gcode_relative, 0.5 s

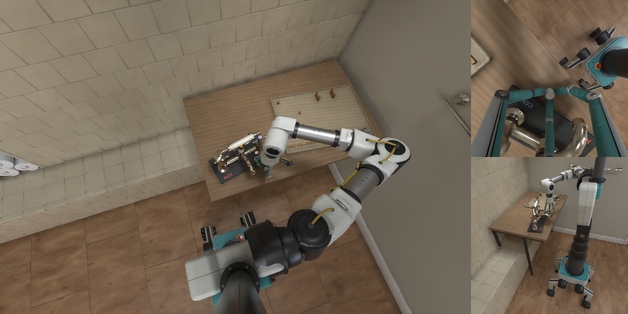R 350 -257 817, -1 0 -100, -30 95 0, 14, tips 0 -14 199, 12 8 199, -9 6 198. Base. Camera 82 -27 1817, 34 -10 -93, -30 -95 0

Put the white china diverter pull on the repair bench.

G91 G1 X-0.4 Y0.4 Z-23.6 A-0.2 B-0.1 C0.1 S0.0
M100 (thumb) 0.0 -2.4 1.6
M100 (index) 3.7 1.3 1.0
M100 (middle) -3.8 3.0 2.0
